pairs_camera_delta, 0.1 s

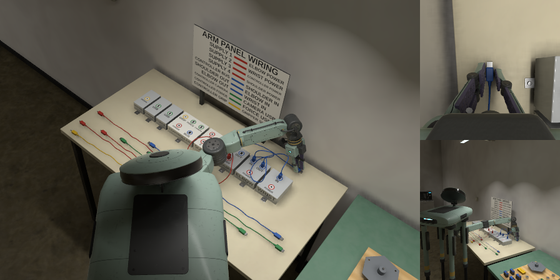R 410 126 2017, 21 80 56, -66 54 -53, 20. Base. Camera 1586, 6 -67 -74

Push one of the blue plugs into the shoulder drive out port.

position x=+0 y=+0 z=+0 grip=-20 | base forward=+0 left=+0 turn_left=+0.0
